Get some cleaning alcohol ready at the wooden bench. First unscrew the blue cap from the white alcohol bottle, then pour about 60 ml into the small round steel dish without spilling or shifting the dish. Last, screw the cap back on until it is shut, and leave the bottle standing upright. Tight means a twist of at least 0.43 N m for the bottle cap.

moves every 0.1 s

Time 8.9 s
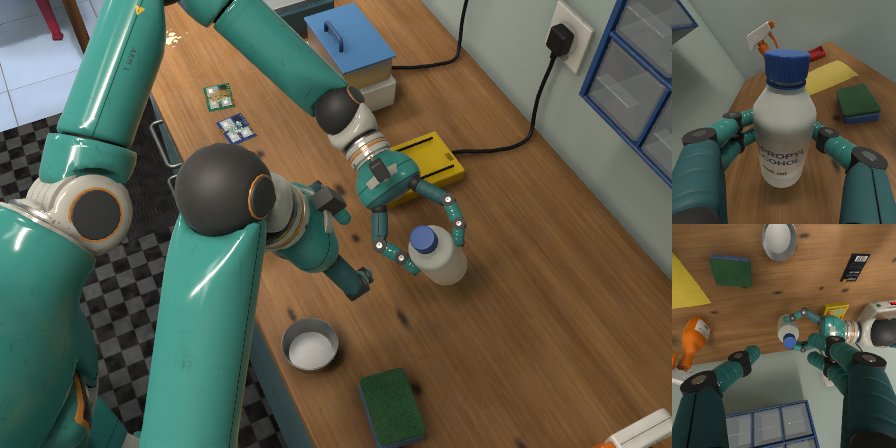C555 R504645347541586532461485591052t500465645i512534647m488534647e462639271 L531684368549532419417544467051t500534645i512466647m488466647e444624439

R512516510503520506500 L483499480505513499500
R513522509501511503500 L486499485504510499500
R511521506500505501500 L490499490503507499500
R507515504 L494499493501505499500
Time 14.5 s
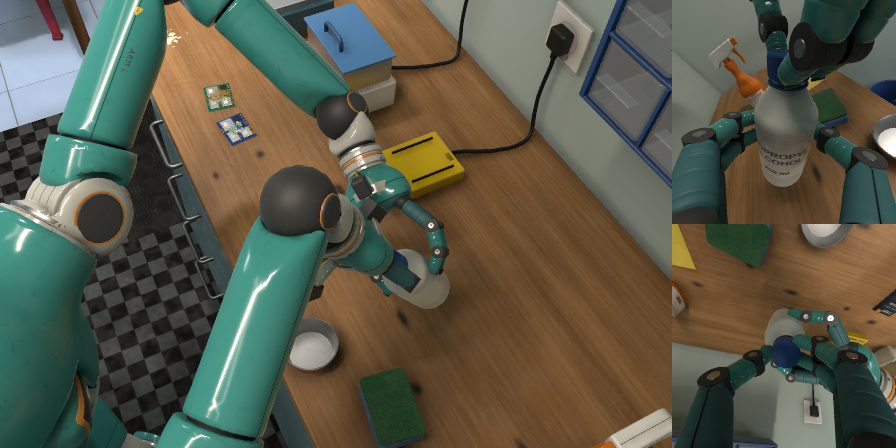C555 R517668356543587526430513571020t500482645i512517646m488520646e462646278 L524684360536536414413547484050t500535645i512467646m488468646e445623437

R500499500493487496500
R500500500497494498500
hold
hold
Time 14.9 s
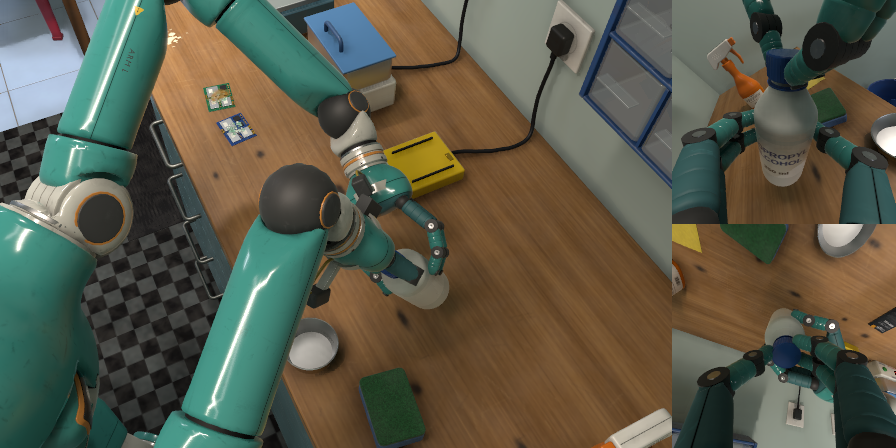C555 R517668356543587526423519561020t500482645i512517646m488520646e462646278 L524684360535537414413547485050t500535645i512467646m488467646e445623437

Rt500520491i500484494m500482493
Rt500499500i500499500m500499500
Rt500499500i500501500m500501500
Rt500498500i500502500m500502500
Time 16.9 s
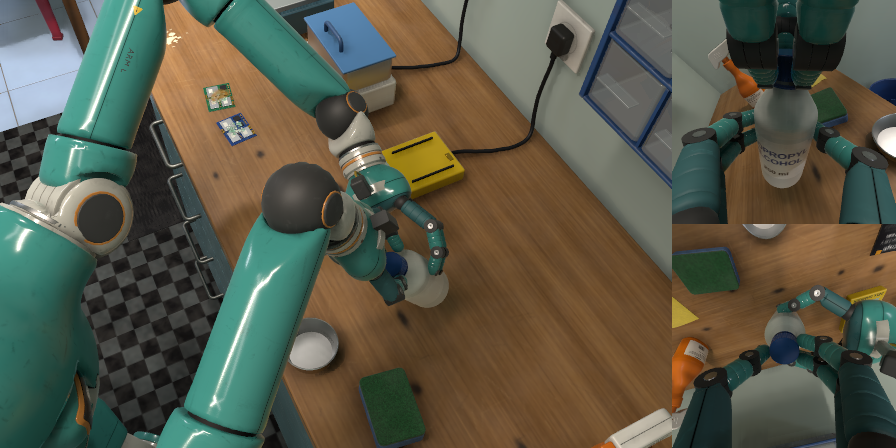C555 R518668356543587526473485595027t500478646i512522647m488521647e462647280 L524684360536537414413548484051t500535645i512467646m488467646e445622437

Rt500500499m500495500
Rm500495500
Rt500509497i500493498m500495498
Rt500526489i500481493m500484493
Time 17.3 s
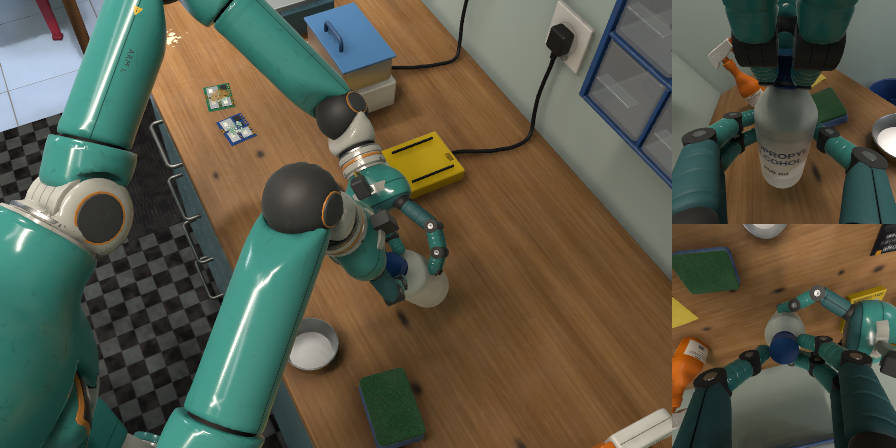C555 R518668356543587526472485595025t500478645i512521647m488517647e462647280 L524684360536537414413548484051t500535645i512467646m488467646e445622437

Rt500533485i500476491m500479490
Rt500530485i500476490m500479490
Ri500475490m500478490
R499499500498495499500t500530484i500473489m500477489
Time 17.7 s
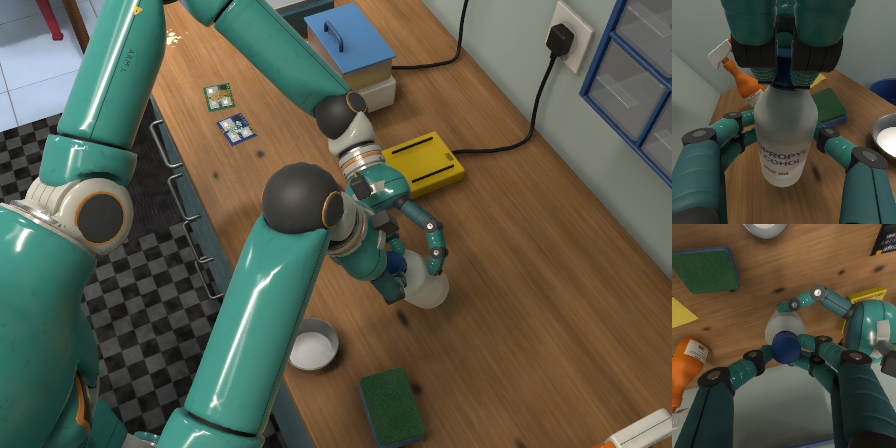C555 R518668356543587526472485595020t500482645i512521647m488516646e462647280 L524684360536537414413548485051t500535645i512467646m488467646e445622437

R499499501493485496500
R499499501488475492500t500532482i500471487m500475488e500499500
R499499501484466490500t500536478i500468485m500472486 L501500500499500500500
R499499501480459488500t500538476i500466483m500471484
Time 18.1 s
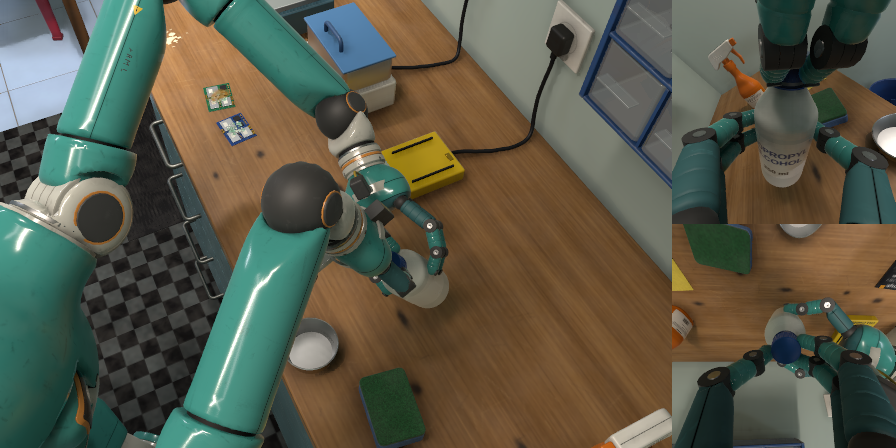C555 R518668356543587526442504581020t500482645i512521646m488516646e462647280 L523684360536536414414548484051t500535645i512467646m488467646e445623437

R499499501477454486500m500471485
R498499502476451486500t500537477
R498499501476451486500
R498499501476451486500
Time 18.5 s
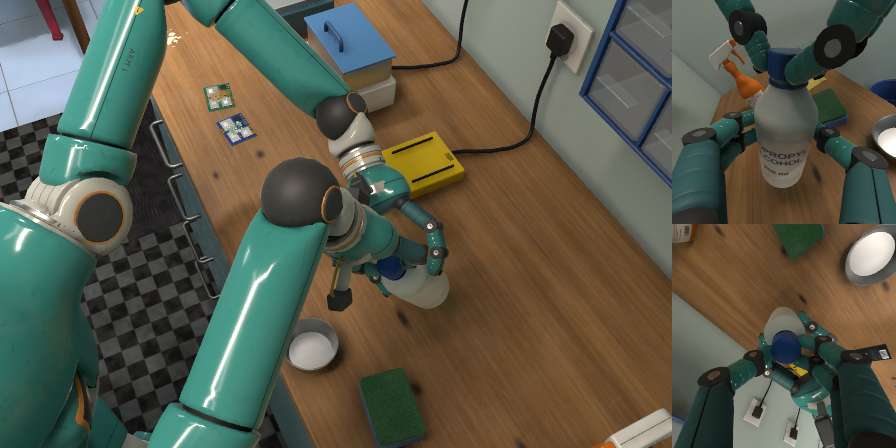C555 R518668357543587525410539518019t500482644i512521646m488515646e461643279 L524684360536536414414548484051t500535645i512467646m488467646e445623437

R498500500476450486500
R498500500476450485500
R498500500477451485500
R498500500477451486500
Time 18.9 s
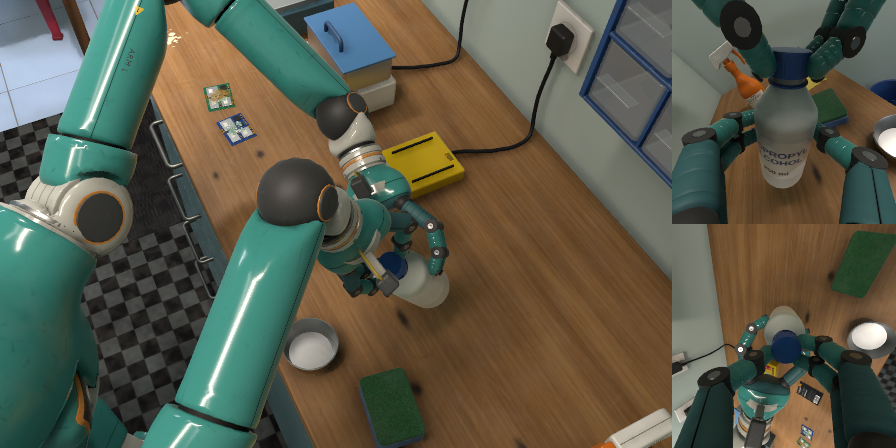C555 R517668357543586526436549441019t500482644i512521646m488515646e461641278 L524684360536536414414548484051t500535645i512467646m488467646e445623437

R498500499476451486500e500498498
R499500499476451486500
R499500499476450486500
R499499499476450486500
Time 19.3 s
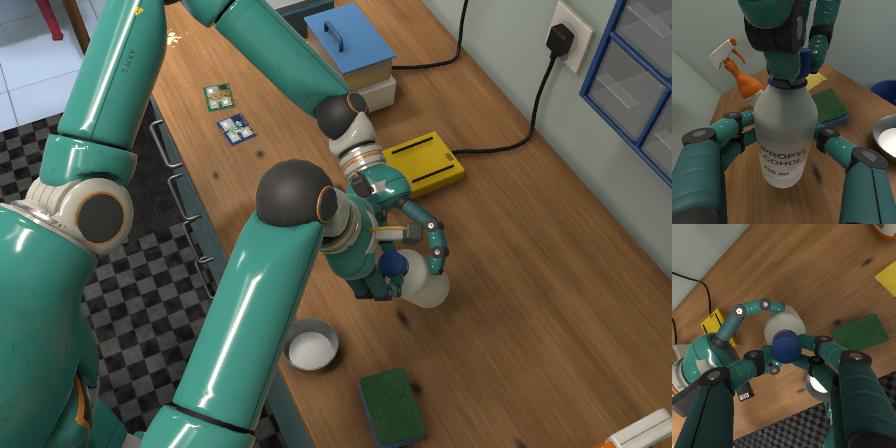C555 R516668357542587526504526404019t500482644i512522646m488515646e461640277 L524684360536536414413547484051t500535645i512467646m488467646e445623437

R499499498476451485500
R499499498477451485500
R500499498476450486500
R500499499476450486500
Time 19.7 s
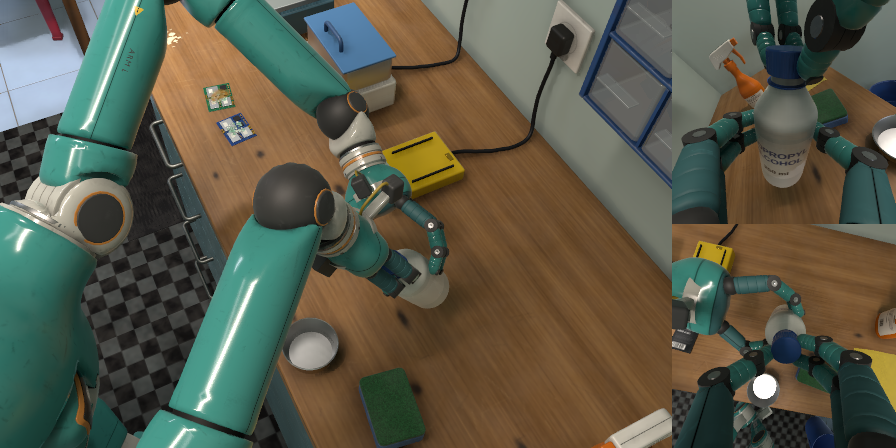C555 R516668356543587525570486430019t500482644i512521646m488515646e461638276 L524684360536536414413547484051t500535645i512467646m488467646e445623437

R500499499477451486500
R500499499476450486500
R500498498476450486500
R500497498482462489500
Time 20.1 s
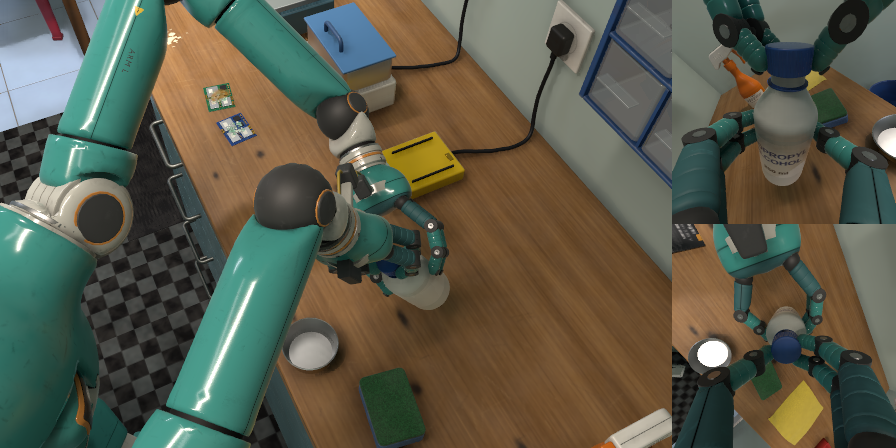C555 R517668356543587526589455504019t500482644i512521646m488515646e460637275 L524684360536536414413547484051t500535645i512467646m488467646e445623437

R499497499491481495500
R498498500
R499499500
hold
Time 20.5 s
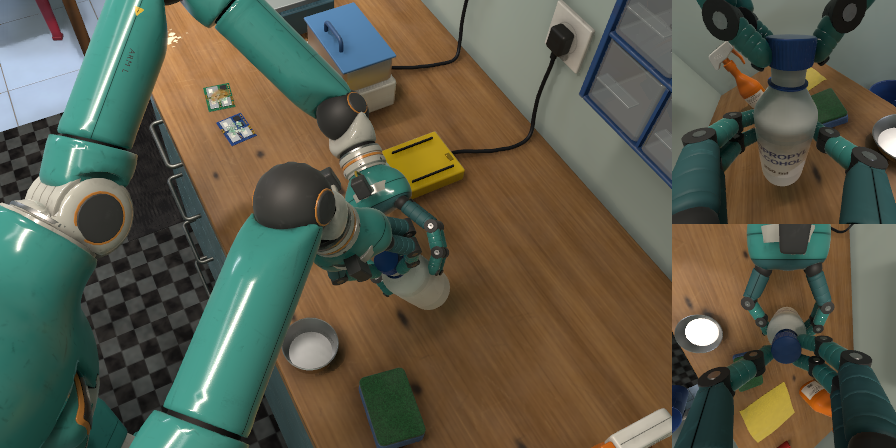C555 R516667355542587526585452522019t500482644i512521646m488515646e460636275 L524684360536536414414548484051t500535645i512467646m488467646e445623437

L500499500501500500500
hold
hold
R499498499
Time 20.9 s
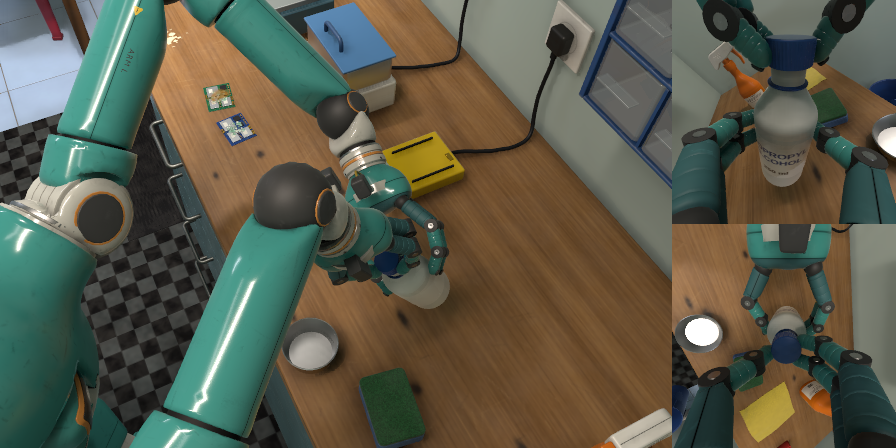C555 R516667355542587526585452522019t500482644i512521646m488515646e460636275 L524684360536537414413548484051t500535645i512467646m488467646e445623437

R497495499
R494488497
R491482495 L499500499
R488475492 L497500498501503497500
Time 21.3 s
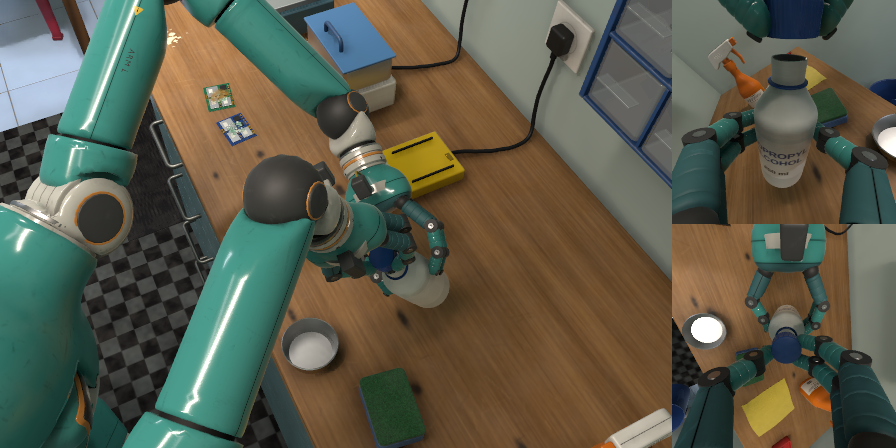C555 R514662354542587526585452522019t500482644i512521646m488515646e459633273 L524684360536537414413548485051t500535645i512467646m488467646e445623437

R486470490e496486492 L494500496503506494500
R485469491e495486493 L489500494505510491500
R486472492t500536478i500465482e495486495 L485499491507515488500e502495496
R489479494 L483499489508518485500e504491492
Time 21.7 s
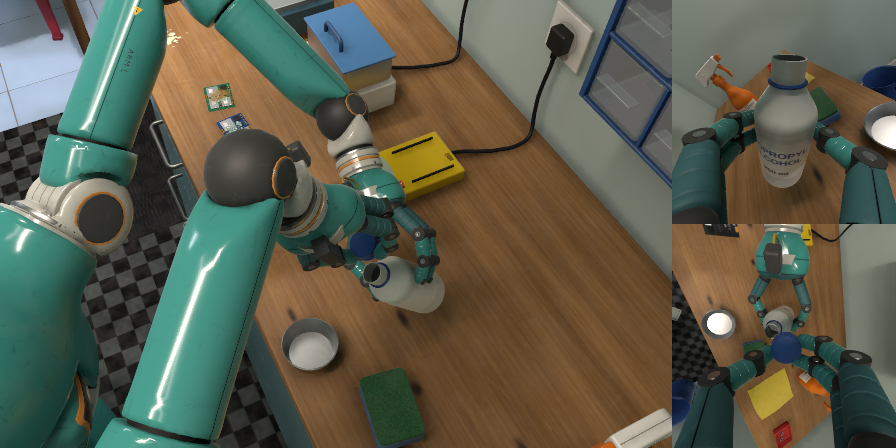C555 R508649350542587526585452522019t500482644i512521646m488515646e457627270 L519684358527538412419559501051t500535645i512467646m488467646e445622437

R493486495 L482500488508519484500e504489490
R497493497 L482500488508518485500e503490490
L485499490507515487500e502490491
R500500500 L488500493505511490500e502492493
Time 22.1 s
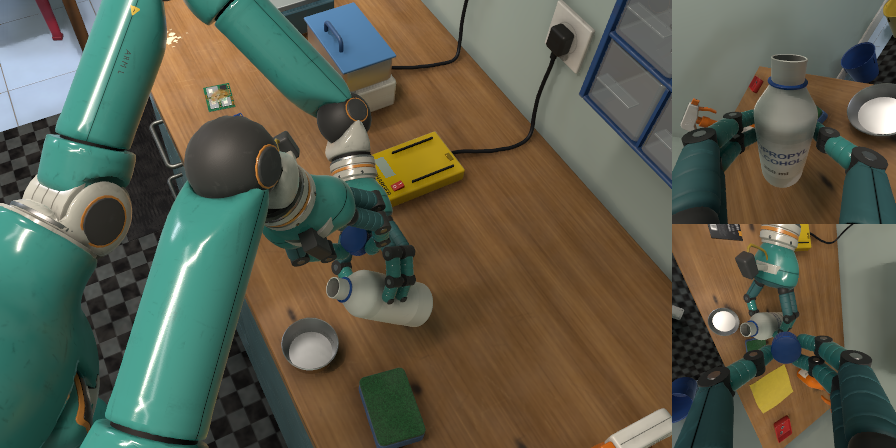C555 R506645349542587526585452522019t500482644i512521646m488515646e457625269 L511684353513544411440575528051t500535645i512467646m488467646e447617432

L493500496503507494500e501494494
L497500498501504497500
L499499500
L500499500500500500500
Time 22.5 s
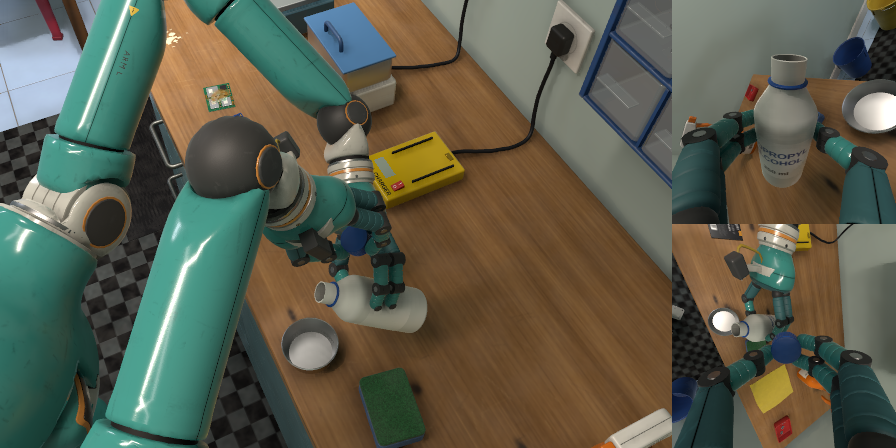C555 R506646349542587526585452522019t500482644i512521646m488515646e457625269 L509684352510545411445577532051t500535645i512467646m488467646e447616431

hold
L499502500500500499500
L497511500500501494500
L495521500500502488500
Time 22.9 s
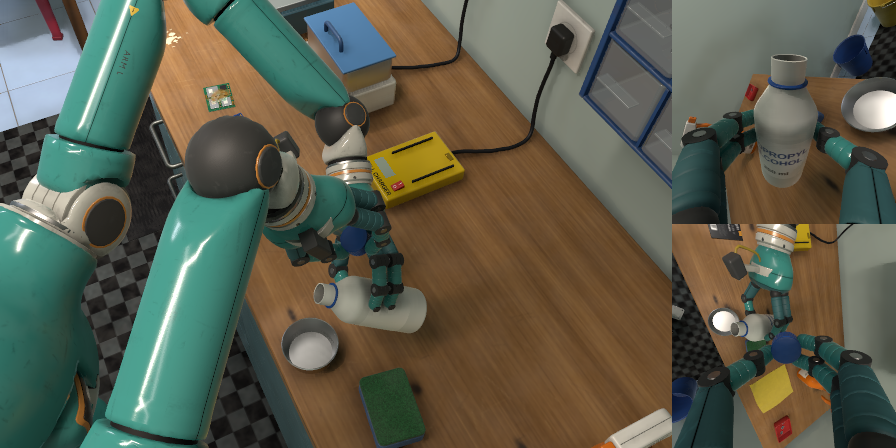C555 R506646349542587526585452522019t500482644i512521646m488515646e457625269 L509686352512545411448579533051t500535645i512467646m488467646e447617432

L496528500501502484500e505515510
L499530500501501483500e508517509
L501529501502500483500
R500500500 L501525501502500483500
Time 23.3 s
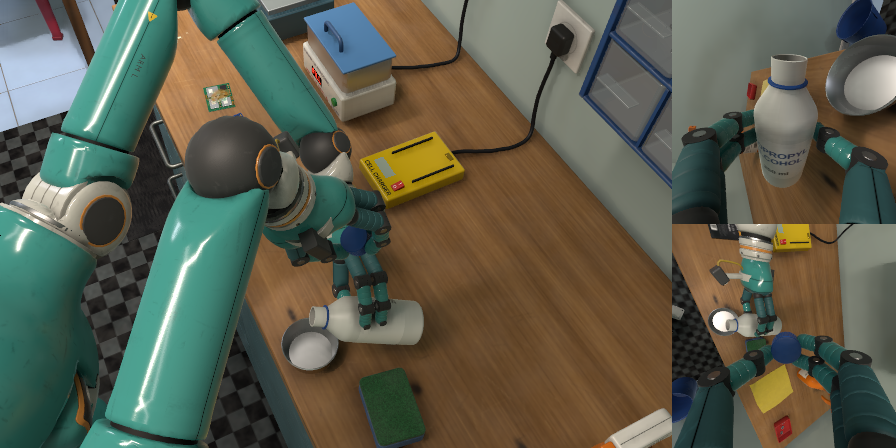C555 R506646349542587526585452522019t500482644i512521646m488515646e457625269 L509698352521542412468589534051t500535645i512467646m488467646e450625437

L500515501502501485500
L499506501502501487500
L499499500501500490500
L499496500501500492500
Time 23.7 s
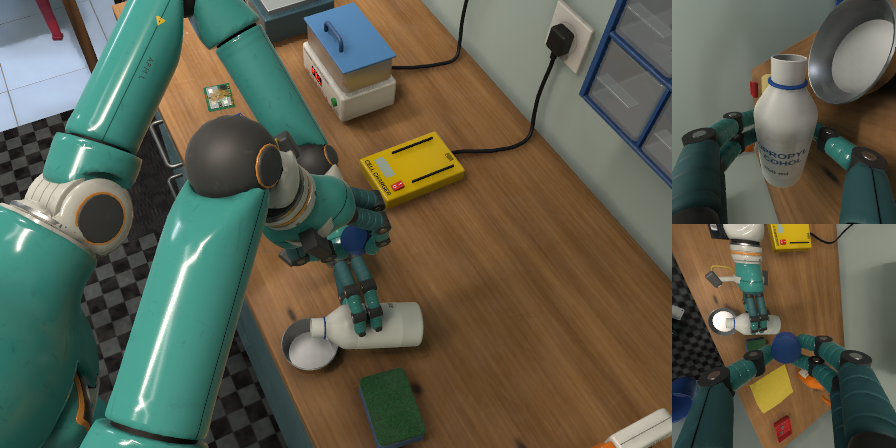C555 R506646349542587526585452522019t500482644i512521646m488515646e457625269 L509702352529538412486592536051t500535645i512467646m488467646e450629439

hold
hold
hold
hold
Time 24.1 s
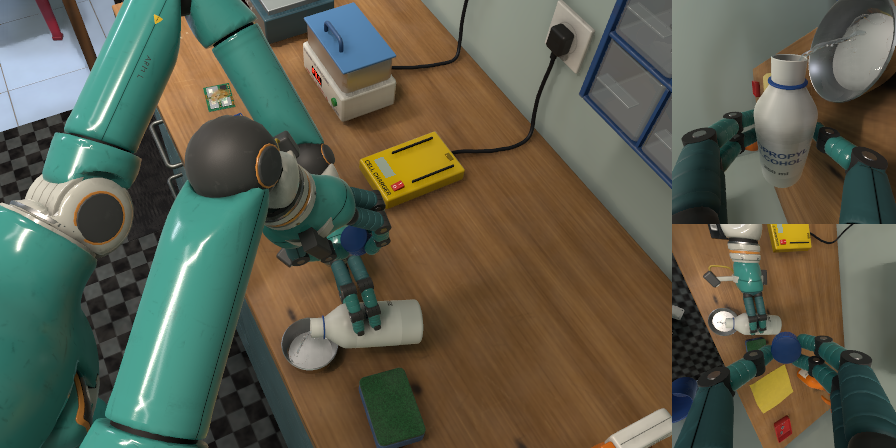C555 R506646349542587526585452522019t500482644i512521646m488515646e457625269 L509701352530538413490592537051t500535645i512467646m488467646e449629440

hold
hold
Rt500536479i500464481m500471485
hold
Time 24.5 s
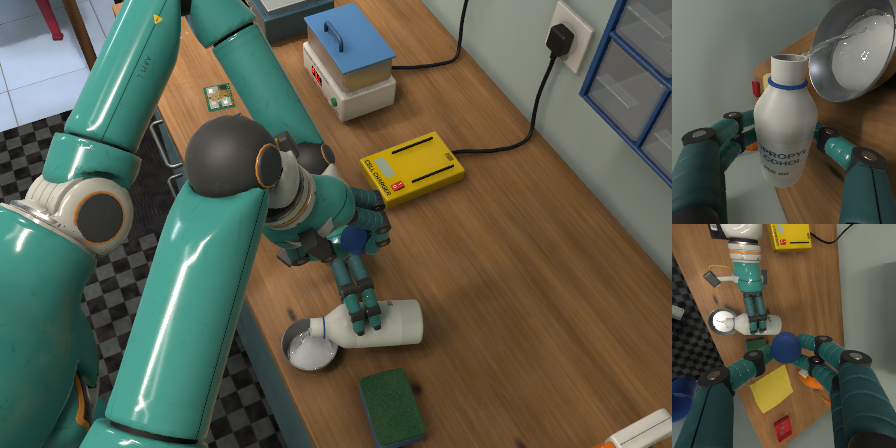C555 R506646349542587526585452522019t500482644i512521646m488515646e457625269 L509701352530538413490592537051t500535645i512467646m488467646e449629439

hold
hold
L500500500500500499500
L500499500500500498500
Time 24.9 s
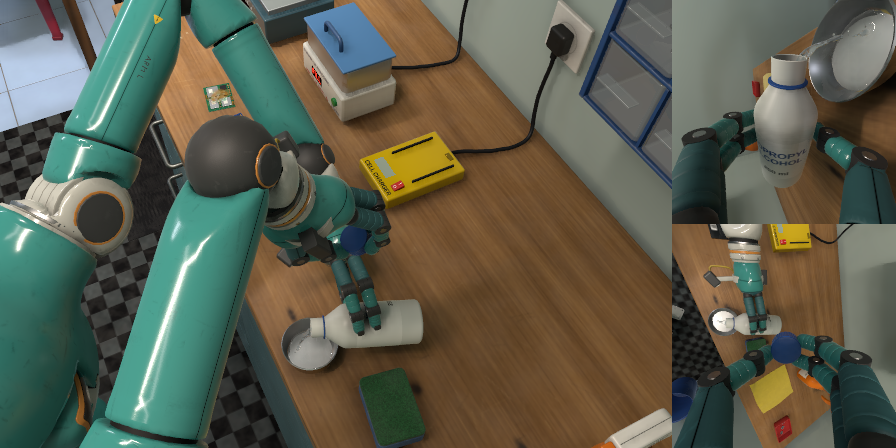C555 R506646349542587526585452522019t500482644i512521646m488515646e457625269 L509701352530538413490593537051t500535645i512467646m488467646e449629440

L500497500500500496500
L499497500500500496500
hold
hold
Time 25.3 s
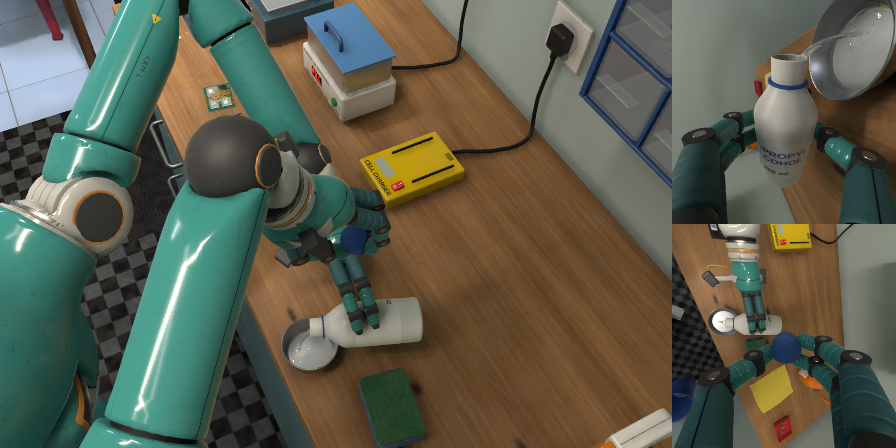C555 R506646349542587526585452522019t500482644i512521646m488515646e457625269 L508701352532536413494593537051t500535645i512467646m488467646e448629440

hold
hold
L500498500500500497500
L500497500500500495500
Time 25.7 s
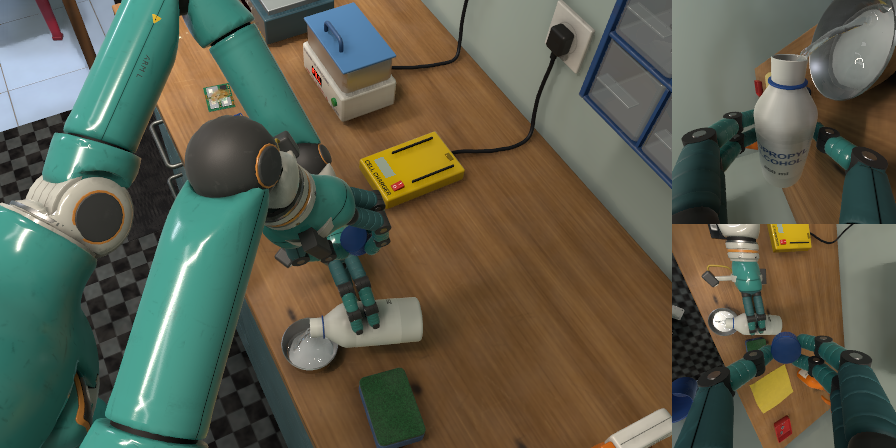C555 R506646349542587526585452522019t500482644i512521646m488515646e457625269 L509700352533536413496593537051t500535645i512467646m488467646e448629440

hold
L500499500
hold
hold
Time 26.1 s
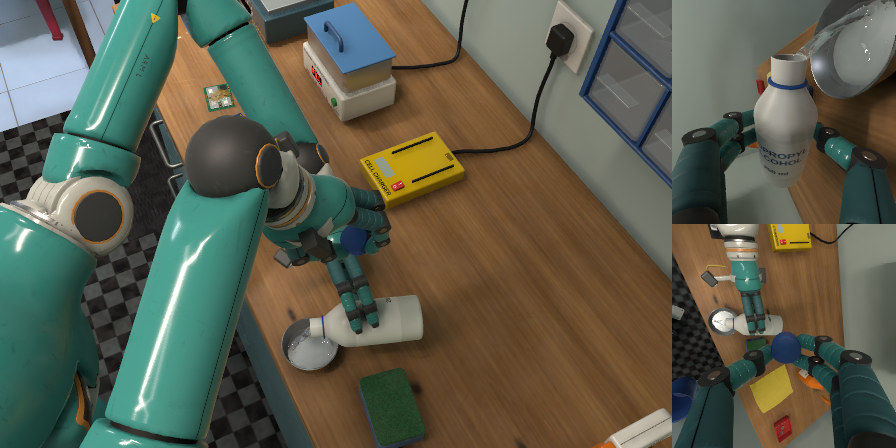C555 R506646349542587526585452522019t500482644i512521646m488515646e457625269 L509700352534535413498593537051t500535645i512467646m488467646e447629440

hold
hold
hold
L499498500501500497500
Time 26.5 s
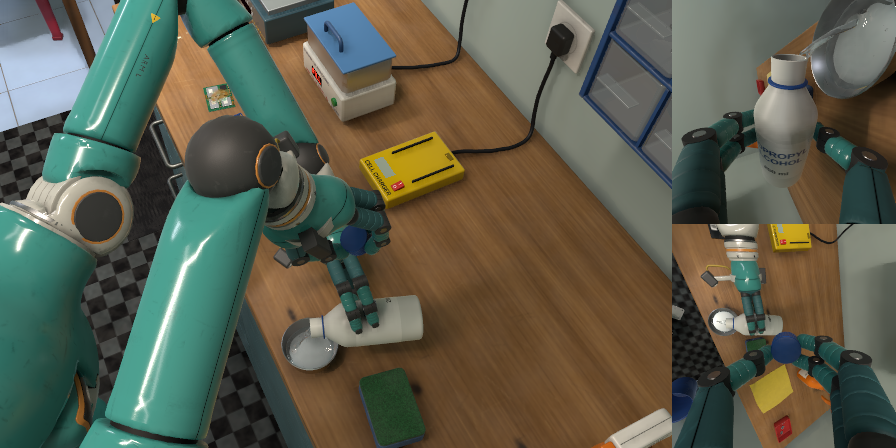C555 R506646349542587526585452522019t500482644i512521646m488515646e457625269 L509700352534535413498593537051t500535645i512467646m488467646e447629440

L499497500501500495500
hold
hold
hold
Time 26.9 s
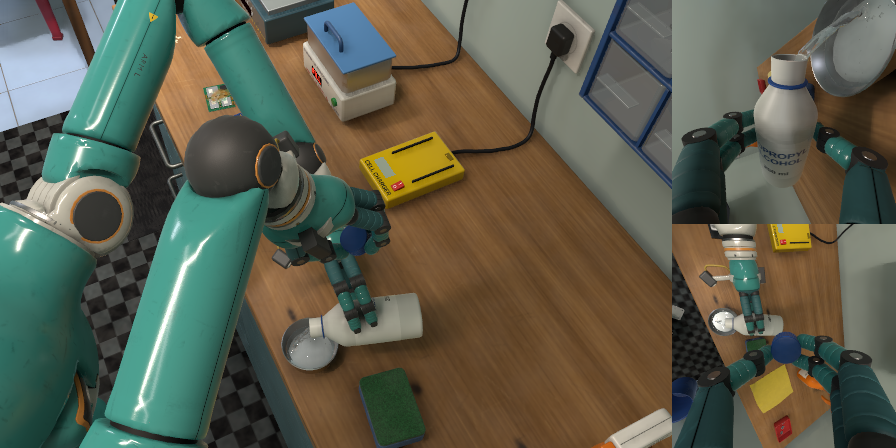C555 R506646349542587526585452522019t500482644i512521646m488515646e457625269 L508699352535534413502593537051t500535645i512467646m488467646e447629440

hold
hold
Rt500535480 L499498500500500498500
hold
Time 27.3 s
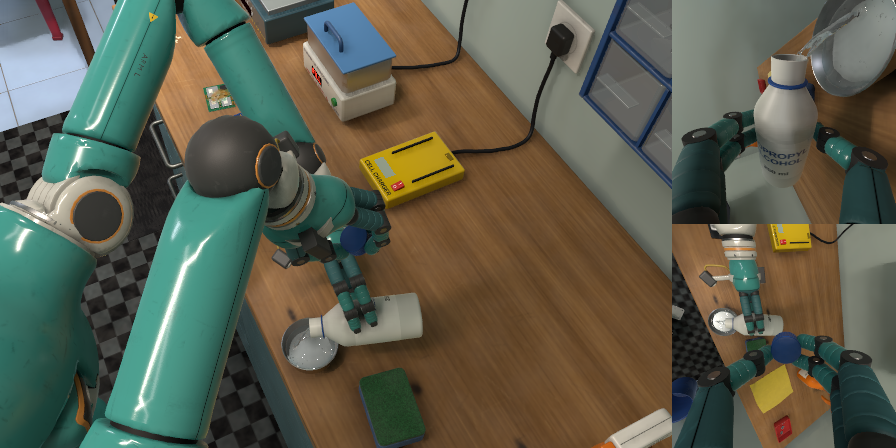C555 R506646349542587526585452522019t500482644i512521646m488515646e457625269 L508699352536534413503593537051t500535645i512467646m488467646e446628440

L501504500499500506500
L503509500499500517500
L503508500498500522500
L501500500498499523500
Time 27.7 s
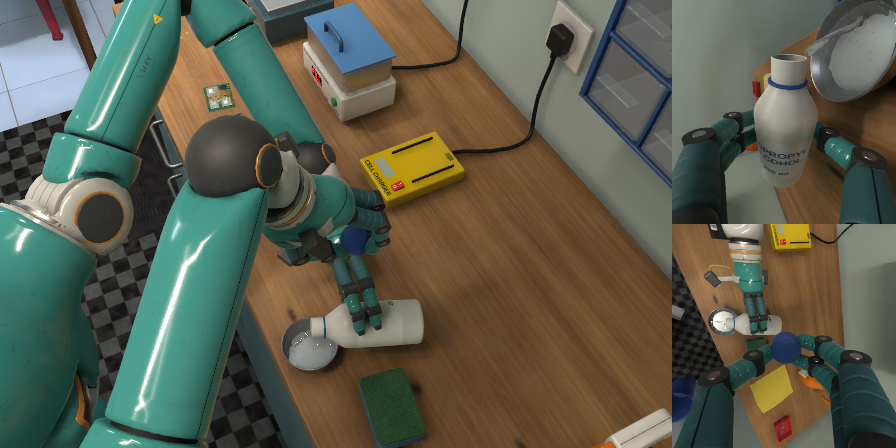C555 R506646349542587526585452522019t500482644i512521646m488515646e457625269 L509701352528539412485592536051t500535645i512467646m488467646e449629439

L500482500498499523500
L499465499498499523500
L497458499498500524500
L496461498498500522500
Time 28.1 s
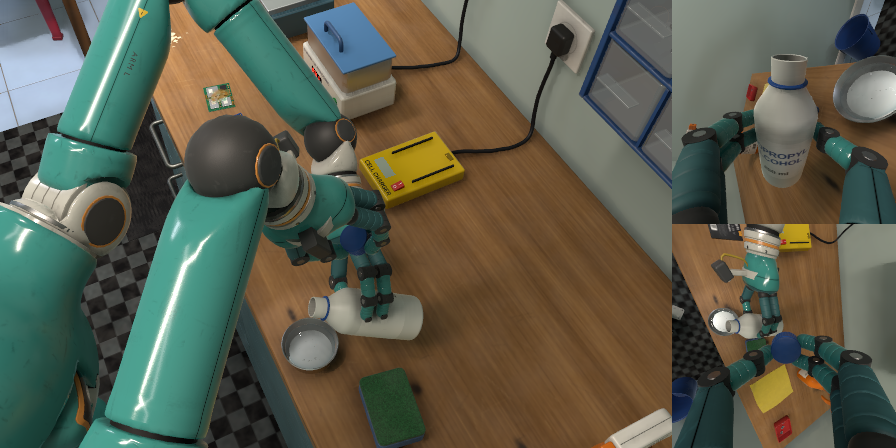C555 R506645349542587526585452522019t500482644i512521646m488515646e457625269 L508690352514544411454582534051t500535645i512467646m488467646e448618432

L498476499498500514500
L499491500
hold
L500500500
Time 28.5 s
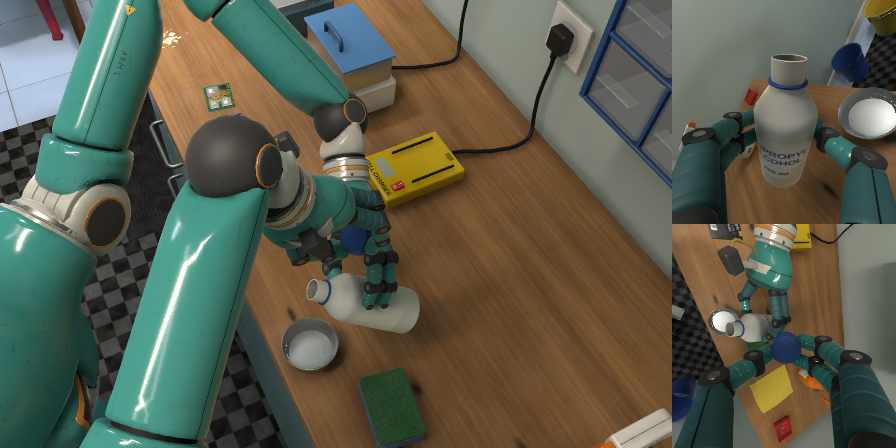C555 R506646349542587526585452522019t500482644i512521646m488515646e457625269 L507683352508544411444576533051t500535645i512467646m488467646e447614429

hold
hold
hold
hold
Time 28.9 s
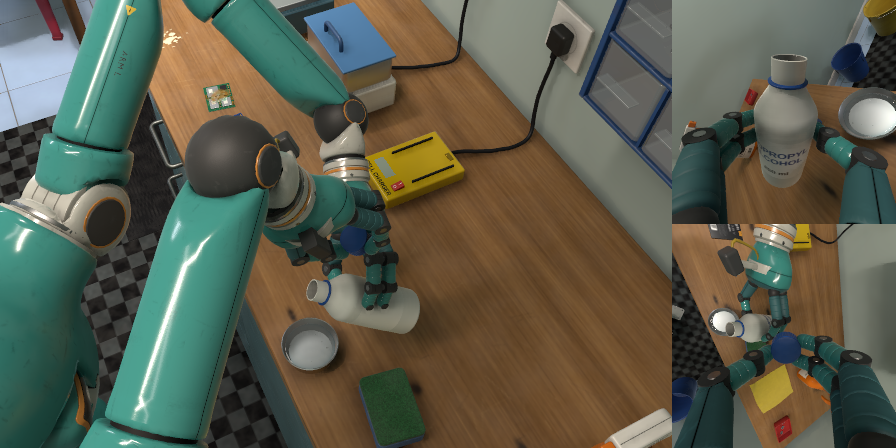C555 R506646349542587526585452522019t500482644i512521646m488515646e457625269 L507683352508544411445577532051t500535645i512467646m488467646e447614429

hold
hold
hold
L503500501499497502500
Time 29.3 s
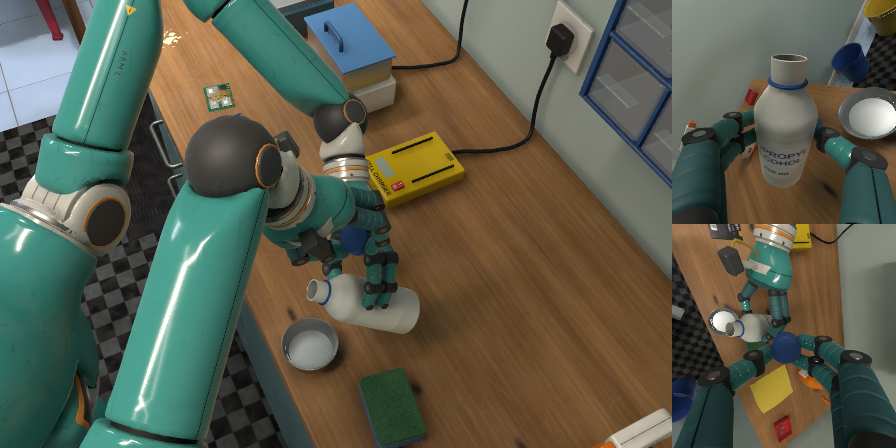C555 R506646349542587526585452522019t500482644i512521646m488515646e457625269 L507683352508544411445577532051t500535645i512467646m488467646e447614429

R501502501 L506500503498494505500
R503507502 L510500506497490508500
R506513504i500464480 L515501509495486511500
R509519506 L519501511493483514500
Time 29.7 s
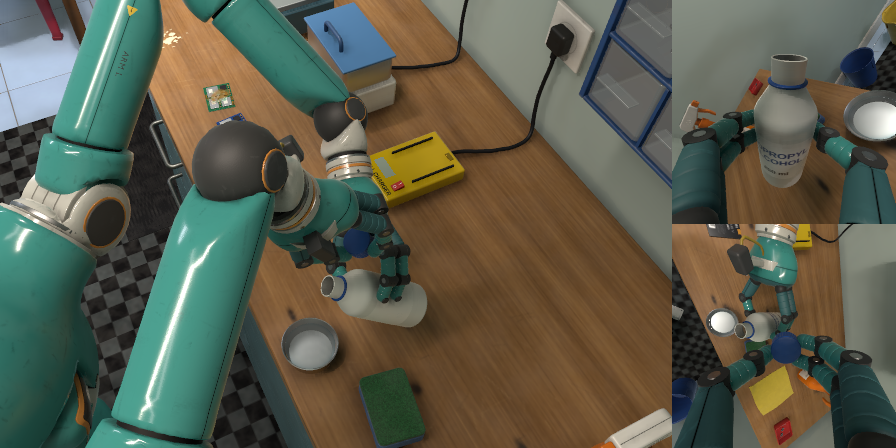C555 R507648350542587526585452522019t500482644i512521646m488515646e457627270 L512684354516541410432571520051t500535645i512467646m488467646e447614430

R512524508 L521501512493481516500
R513526508 L521501512493481516500
R512525507 L519501511494482514500
R510520505 L514500508495486510500
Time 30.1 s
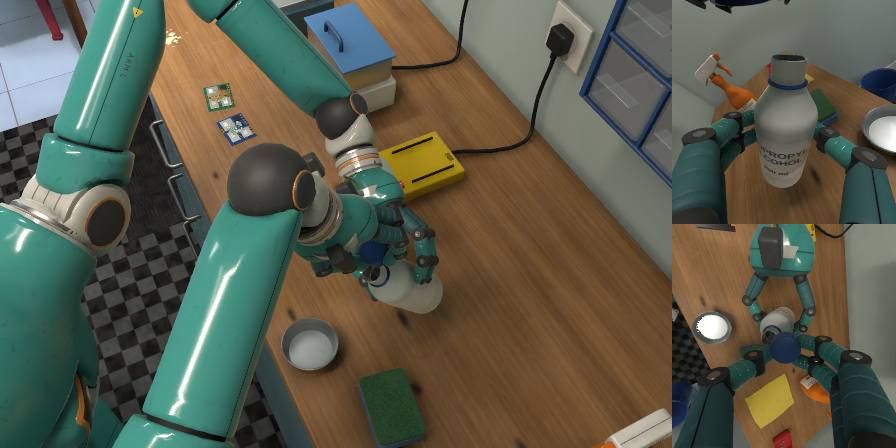C555 R512659353542587526585452522019t500482645i512521646m488515646e459632273 L521684359531537413416553493051t500535645i512467646m488467646e448615430

R507516504 L509500505497491507500
R504509503 L505499502498496504500
R503505502
L500500500
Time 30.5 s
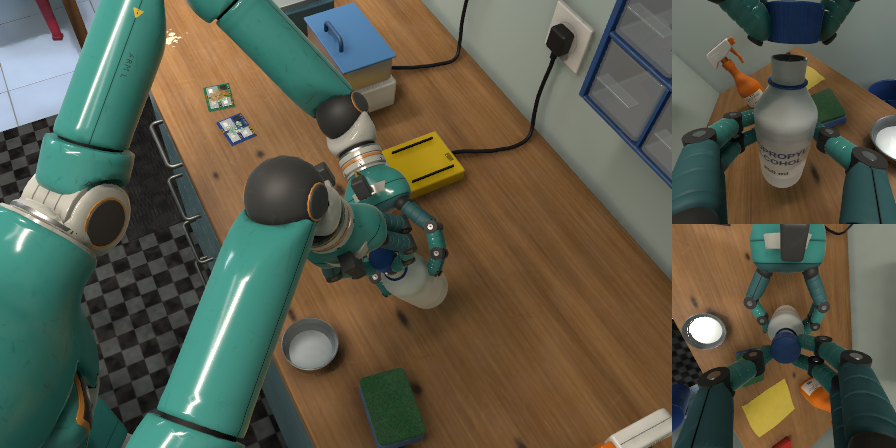C555 R515664354542587526585452522019t500482645i512521646m488515646e460635274 L524684360536537414413547484051t500535645i512467646m488467646e448615430

R500501500
hold
hold
R501501498
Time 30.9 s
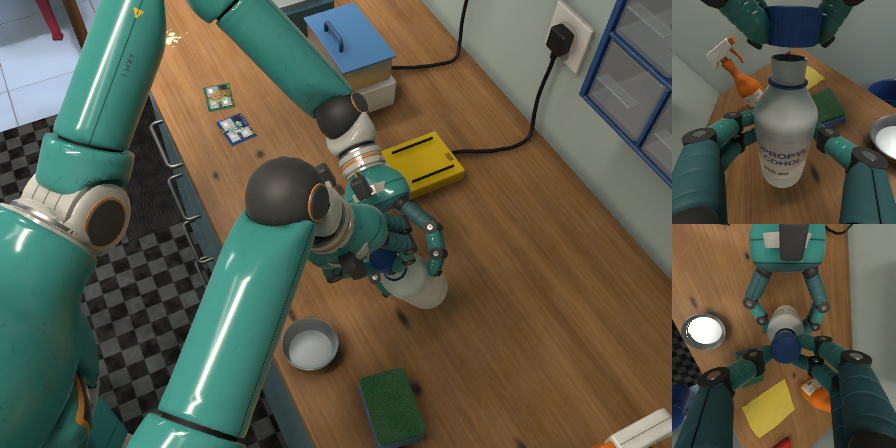C555 R515664354542587526585452522019t500482645i512521646m488515646e460635274 L523684360536537414413547484051t500535645i512467646m488467646e448615430

R502502497
R502502498
R502502499
R501501500
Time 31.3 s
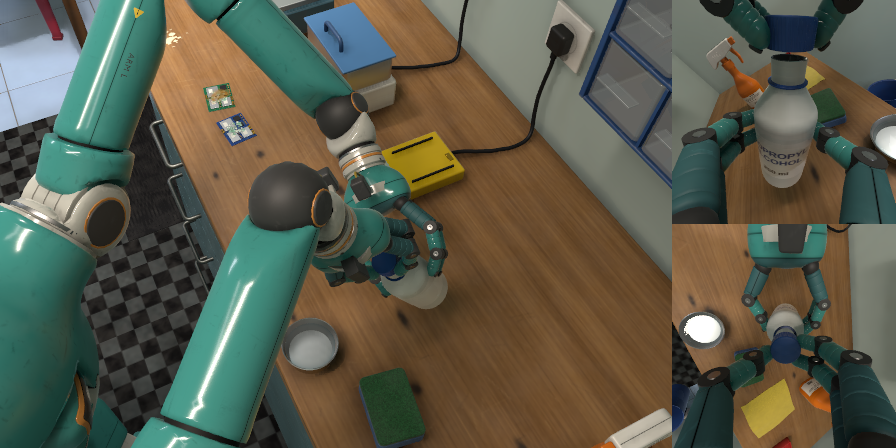C555 R516665354542587526585452522019t500482645i512521646m488515646e460636273 L523684360535537414413547484051t500535645i512467646m488467646e448615430

hold
hold
R500501501
R500502501
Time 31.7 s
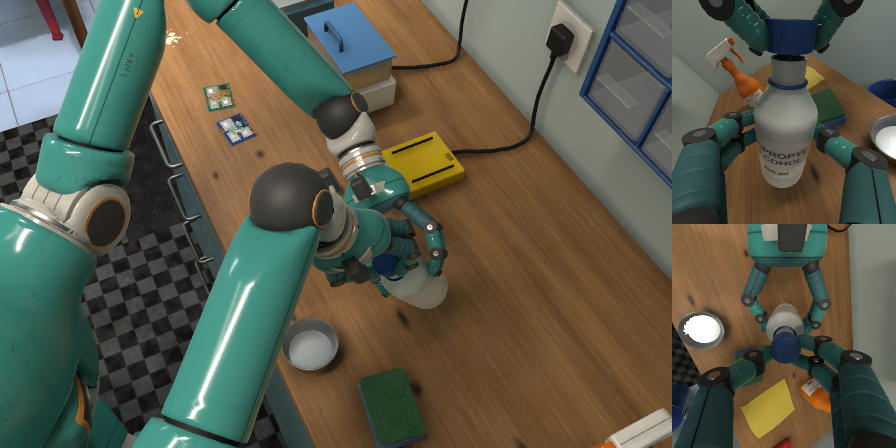C555 R516665354542587526585452522019t500482645i512521646m488515646e460636273 L523684360536537414413547484051t500535645i512467646m488467646e448615430

hold
R501502501
hold
R501502501
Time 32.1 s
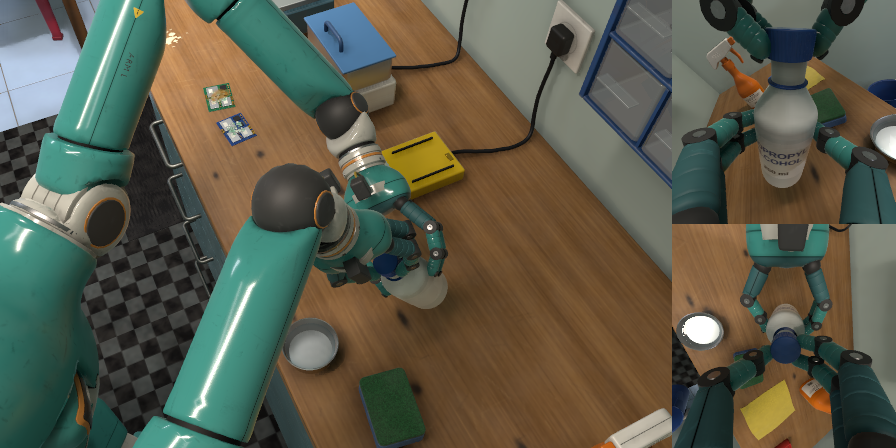C555 R516666354542587526585452522019t500482645i512521646m488515646e460636274 L523684360536537414413547484051t500535645i512467646m488467646e448615430

R501502501
R501503501
hold
R500501500
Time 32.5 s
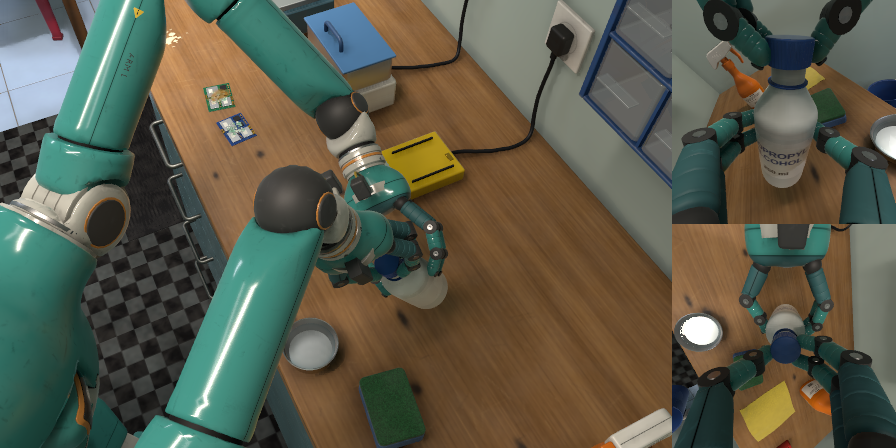C555 R516667354542587526585452522019t500482645i512521646m488515646e460637274 L523684360536537414413547484051t500535645i512467646m488467646e448615430

hold
hold
R501502501
R502505502501503501500
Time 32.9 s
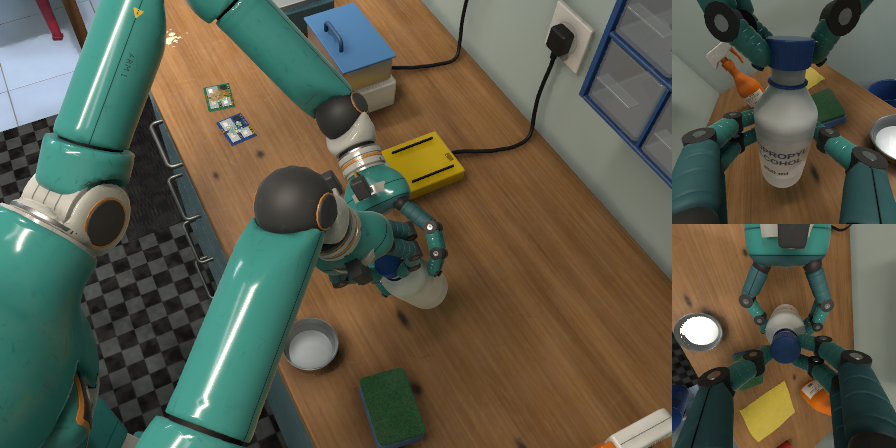C555 R517667354542587526585452522019t500482645i512521646m488515646e460637274 L523684360536537414413547484051t500535645i512467646m488467646e448615430

R501505502509519505500
R499502501517536510500
R499501500521544513500
R499501501522545513500
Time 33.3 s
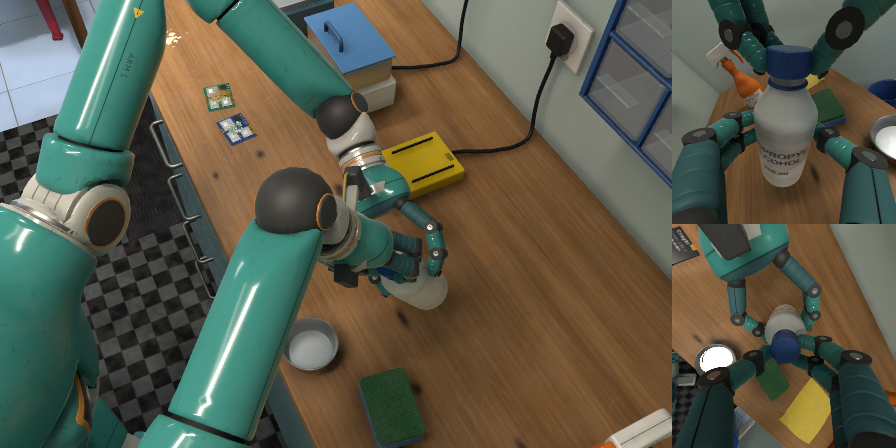C555 R516668355543587526589464474019t500482645i512521646m488514646e461638275 L523684360535537414413547484051t500535645i512467646m488467646e448615430

R499500502522545513500
R499500502522545514500
R499500502522546514500
R500500502522546513500
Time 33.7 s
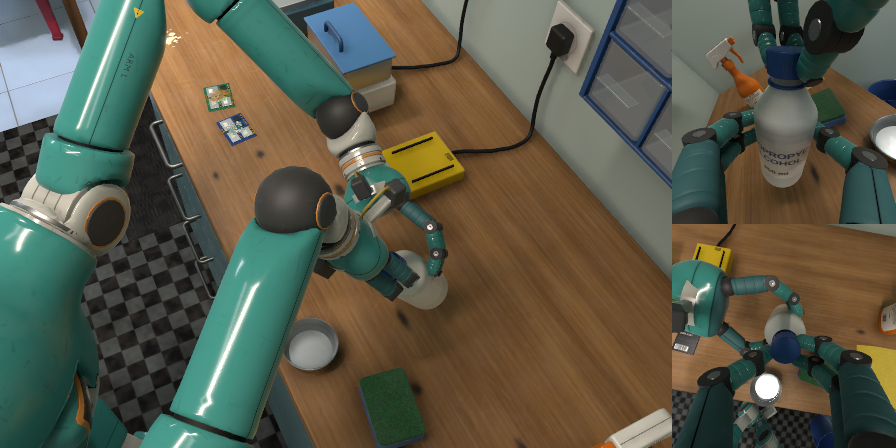C555 R516669356542587526555499416019t500482645i512521646m488514646e461639275 L523684360535537414413547484051t500535645i512467646m488467646e448615430

R500500502522546513500e501506503
R501499502522545513500 Le498501502
R501499502521545514500
R501499502522546514500
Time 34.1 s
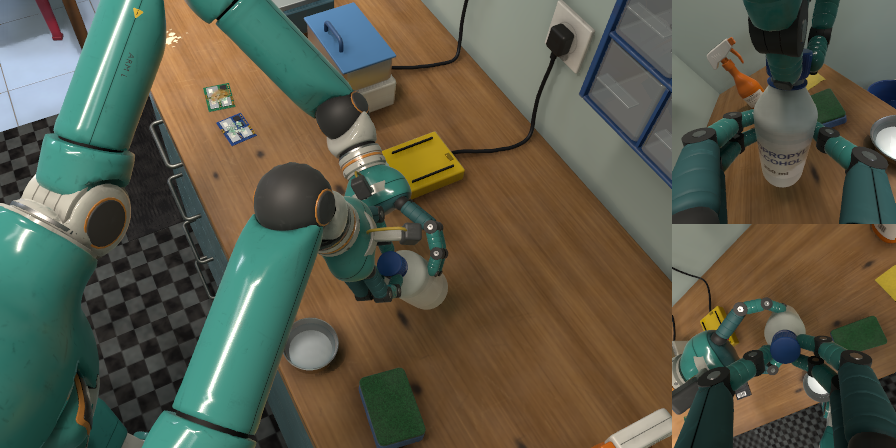C555 R516668357542587526489534406019t500482645i512521646m488514646e461641277 L523684360535537414413547484051t500535645i512467646m488467646e447615430

R502500501522546513500
R502499501521545513500
R502499501521545513500
R502499501522546513500
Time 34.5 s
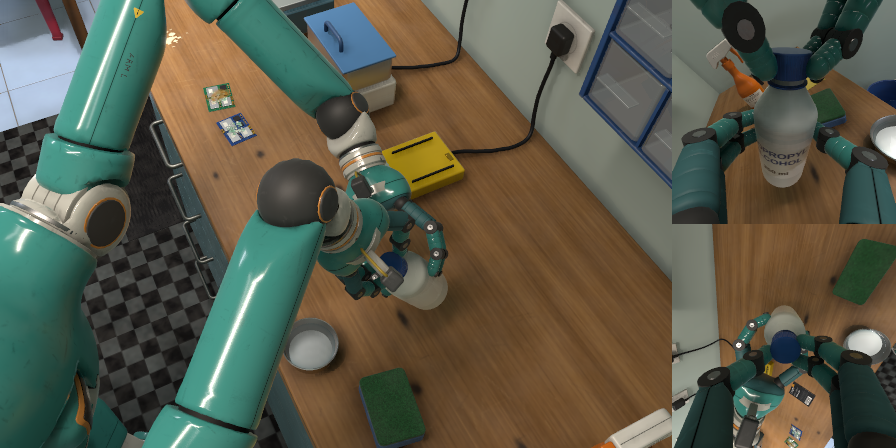C555 R517668357543587526429550450019t500482645i512521646m488514646e461642278 L523684360535537414413546484051t500535645i512467646m488467646e448615430

R502500500522546514500e501507503
R502500499522545514500
R502500499522545513500
R502499499522546513500
